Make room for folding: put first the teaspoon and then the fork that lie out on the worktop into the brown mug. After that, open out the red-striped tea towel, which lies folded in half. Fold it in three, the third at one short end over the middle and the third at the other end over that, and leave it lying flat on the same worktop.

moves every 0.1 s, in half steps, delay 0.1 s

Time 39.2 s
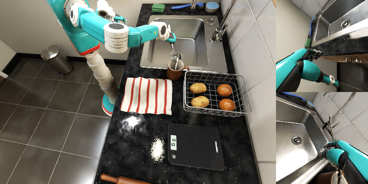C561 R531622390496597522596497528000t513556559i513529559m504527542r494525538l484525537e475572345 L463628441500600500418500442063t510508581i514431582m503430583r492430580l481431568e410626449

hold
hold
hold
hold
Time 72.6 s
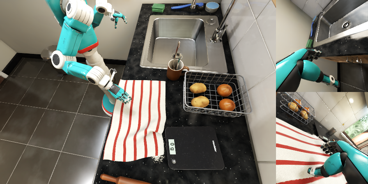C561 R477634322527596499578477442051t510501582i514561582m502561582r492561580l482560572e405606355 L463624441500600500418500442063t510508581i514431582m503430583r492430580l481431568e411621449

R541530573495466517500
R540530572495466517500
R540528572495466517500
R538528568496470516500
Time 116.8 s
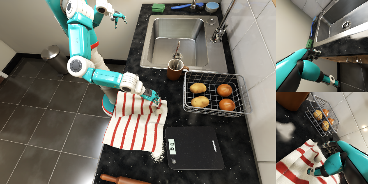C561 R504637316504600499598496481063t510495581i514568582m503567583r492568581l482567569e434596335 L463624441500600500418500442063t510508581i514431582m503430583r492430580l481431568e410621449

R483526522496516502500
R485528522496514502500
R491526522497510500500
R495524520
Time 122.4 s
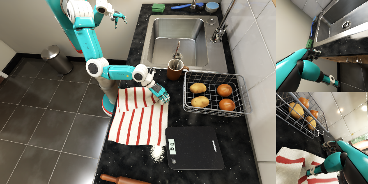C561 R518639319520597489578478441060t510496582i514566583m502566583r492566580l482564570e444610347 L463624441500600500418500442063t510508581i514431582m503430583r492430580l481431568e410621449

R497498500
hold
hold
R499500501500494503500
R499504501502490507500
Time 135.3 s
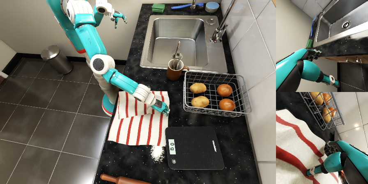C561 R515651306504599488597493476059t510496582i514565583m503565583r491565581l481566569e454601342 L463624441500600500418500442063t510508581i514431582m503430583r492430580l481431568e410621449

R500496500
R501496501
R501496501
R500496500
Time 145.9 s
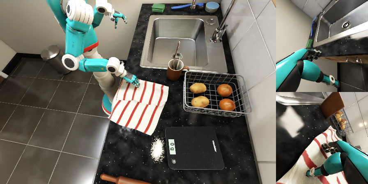C561 R480653349501600495597498475063t509493581i514569582m503569583r492568581l482568568e409613361 L463623441500600500418500442063t510508581i514431582m503430583r492430580l481431568e410621448

hold
R499500501
Rt501500499
Rt500502500
Rt501503501
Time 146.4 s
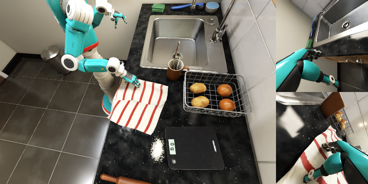C561 R480653349501600495597498475063t510488580i514569582m503570582r492570580l482569567e410613361 L463624441500600500418500442063t510508581i514431582m503430583r492430580l481431568e411621448

R497498500t501503501
R497496500t501503502e500494489
R497494500t501503501e499492483
R497494500e501492484
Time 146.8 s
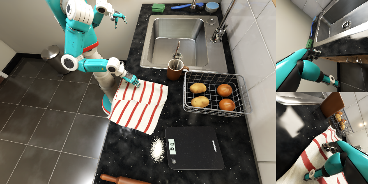C561 R480653349501600495597498475063t511491581i514570582m503570582r492570580l482569567e409612360 L463624441500600500418500442063t510508581i514431582m503430583r492430580l481431568e411621448

R497494500t499501500e501494490
Re501496496
Rt499499500
hold
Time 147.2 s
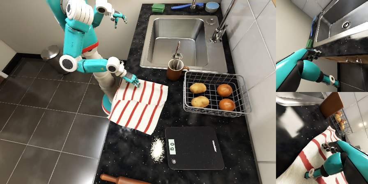C561 R480652349501600495597498475063t510493581i514570582m503570582r492570580l482569567e409611358 L463624441500600500418500442063t510508581i514431582m503430583r492430580l481431568e411621448

hold
hold
R499498504
R499500507
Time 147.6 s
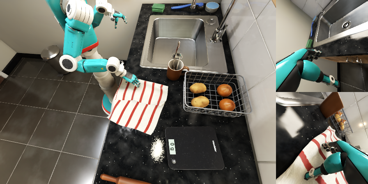C561 R480652349501600495597498475063t510492581i514570582m503570582r492570580l482569567e409611358 L463624441500600500418500442063t510508581i514431582m503430583r492430580l481431568e411621448

R499500513e501502501
R499500516e501500499
R501500517e503502500
R501500520e503502500
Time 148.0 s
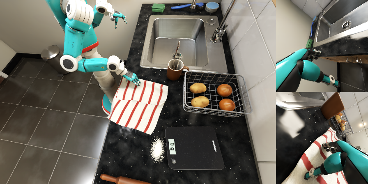C561 R480653352501600495597498475063t510492581i514570582m503570582r492570580l482569567e410611358 L463624441500600500418500442063t510508581i514431582m503430583r492430580l481431568e411621448

R501498523e503502500
R499496521e504502498
R499494518e503500497
R499488516e504498493
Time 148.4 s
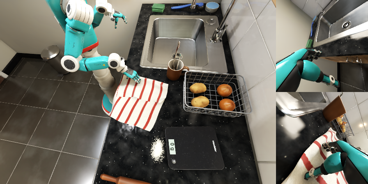C561 R481652357501600495597498475063t510492581i514570582m503570582r492570580l482569567e410612358 L463624441500600500418500442063t510508581i514431582m503430583r492430580l481431568e411622448

R498476514e504492484
R498468511e505486474
R499470507e506486476
R497480506e506490481
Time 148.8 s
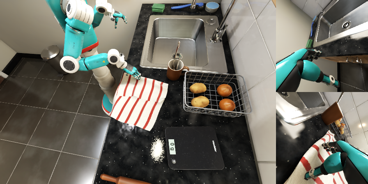C561 R481647359501600495597498475063t510492581i514570582m503570582r492570580l482569567e411609354 L463624441500600500418500442063t510508581i514431582m503430583r492430580l481431568e411621448

R497488503e504494490
Re501498496
hold
hold
R496496496501504499500t500505501i500495501m500494500r500495500l500496502
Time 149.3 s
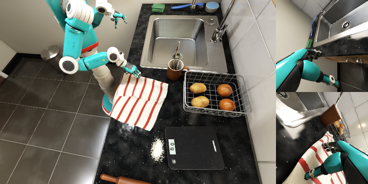C561 R481645359501600495597498475063t510492581i514570582m503570582r492570580l482569567e411609352 L463624441500600500418500442063t510508581i514431582m503430583r492430580l481431568e411622448

R493492490504508496500
R489486485508516494500t500507500i500494500m500494500r500495500
R488478478515522492500t500505500i500496500m500496500r500495500
R483474471517526491500t500504500i500499500m500498500l500497502
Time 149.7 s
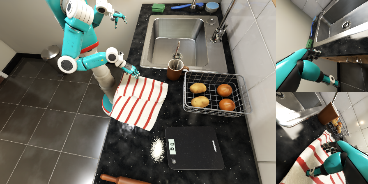C561 R480643357503600499594497467055t510498582i514563583m503563582r492564580l482565569e408607353 L463624441500600500418500442063t510508581i514431582m503430583r492430580l481431568e411622448

R482472467518528489500t500517500i500492501m500494500
R482472467519528488500t500507500i500497500m500498500
R482472467519530488500t500498500i500500499m500500501
R482474467519530488500i500503499m500502500e479476497
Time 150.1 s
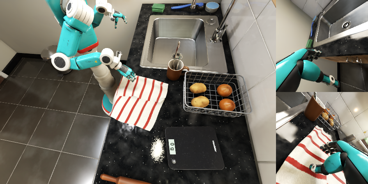C561 R478638351511599510587496451039t510509582i514558584m503559582r492561580l482562571e404605354 L463624441500600500418500442063t510508581i514431582m503430583r492430580l481431568e411622448

R482476467521530489500e478466488
R479482467521530489500e478466491
R477490466519530488500e479468497
R477496466519530488500e480470498
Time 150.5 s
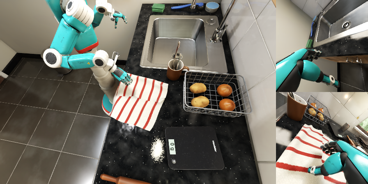C561 R474633343523595522572499430049t510501582i514560583m503561583r492561580l482562571e398597353 L463624441500600500418500442063t510508581i514431582m503430583r492430580l481431568e411622448

R477500463519530488500e483472498
R476502464519530488500e486476501
R476502464521530489500e486486506
R477502466519528491500
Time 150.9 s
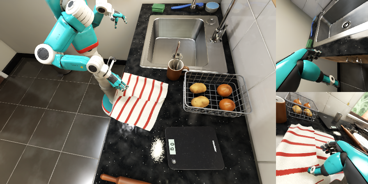C561 R470633336537588529555504417050t510501582i514561583m503561583r492561580l482562571e395592353 L463624441500600500418500442063t510508581i514431582m503430583r492430580l481431568e411621448

R476502464518530489500
R476502464519530488500
R477502466519530488500
R477502466519530488500
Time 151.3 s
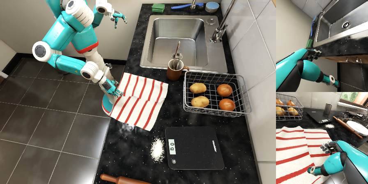C561 R466634328550580532537514408050t510501582i514561583m503561583r492561580l482562571e393592355 L463624441500600500418500442063t510508581i514431582m503430583r492430580l481431568e411622448

R477502466521530489500
R476502467519528491500
R476502467518530489500
R473506473519530488500
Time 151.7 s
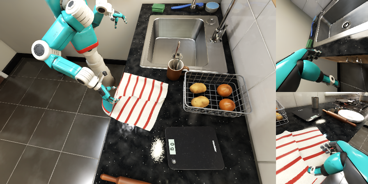C561 R462634321563571531518525405050t510501582i514561583m503561583r492561580l482562571e393592356 L463624441500600500418500442063t510508581i514431582m503430583r492430580l481431568e411622448

R472510480521530489500
R471512484521530489500e495500509
R470516491519530488500e493498510
R467518494518530489500e493500513
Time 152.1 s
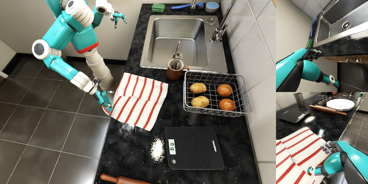C561 R457636316575561526500539408050t510501582i514561583m503561583r492561580l482562571e392592358 L462624441500600500418500442063t510508581i514431582m503430583r492430580l481431568e411622448

R466520496518530489500e493500513
R469520496519530488500e495500512
R469518496521528489500e496502510
R469518496521528489500e496502510
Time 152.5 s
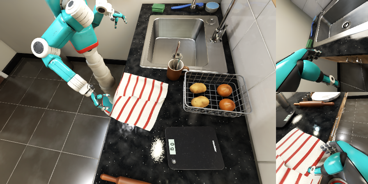C561 R450640315584552516484552416050t510501582i514561583m503561583r492561580l482562571e390592361 L463623441500600500418500442063t510508581i514431582m503430583r492430580l481431568e411621448

R467518497521530489500e495498509
R467520497518530489500e496500507
R469520496518530489500e497500506
R469520496521530489500e499502504
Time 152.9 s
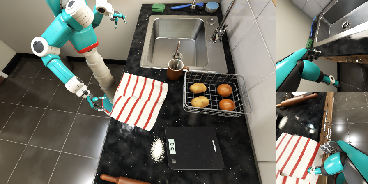C561 R445644314589544506474564427050t510501582i514561583m503561583r492561580l482562571e390592362 L462624441500600500418500442063t510508581i514431582m503430583r492430580l481431568e411622448

R470520497521530489500e499502504
R476524500521530489500e503504500
R485530502519530488500e505506494
R494538503518528489500e509510490
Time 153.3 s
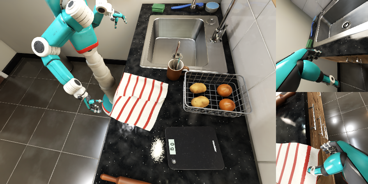C561 R439648312593537492465576445050t510501582i514561583m503561583r492561580l482562571e390592363 L462623441500600500418500442063t510508581i514431582m503430583r492430580l481431568e411621448

R502542504519528491500e514514488
R506540505519526491500e515516487
R505536507517524491500e514516491
R503528506511518494500e511514494
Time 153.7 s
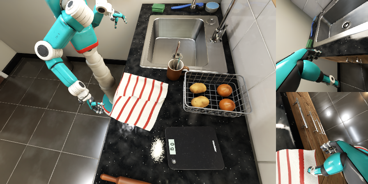C561 R440657313592532477462586466050t510501582i514561583m503561583r492561580l482562571e393596360 L462624441500600500418500442063t510508581i514431582m503430583r492430580l481431568e411622448

R502518504507512495500e508510497
Re504506498
hold
hold
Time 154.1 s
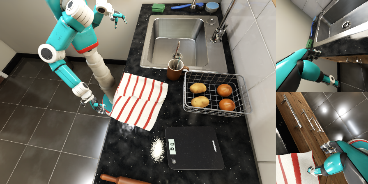C561 R440661313591530471462588473050t510501582i514561583m503561583r492561580l482562571e394597360 L462624441500600500418500442063t510508581i514431582m503430583r492430580l481431568e411622448

hold
hold
R500498500
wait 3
R500500503503500494500t500491499i500509500m500509500r500507500l500507497e501502501
